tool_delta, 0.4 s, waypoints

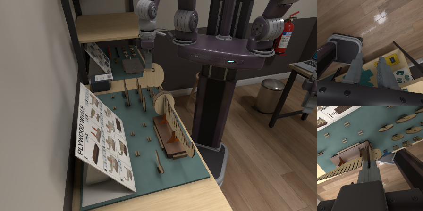R -47 374 810, -1 100 1, -2 -1 100, 4. L 587 479 630, -1 100 0, -40 -1 -92, 32. Base. Camera 708, -1 59 80, 100 1 0

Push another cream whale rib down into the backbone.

R448450502501500472496 L500500500500500500500 B500500500
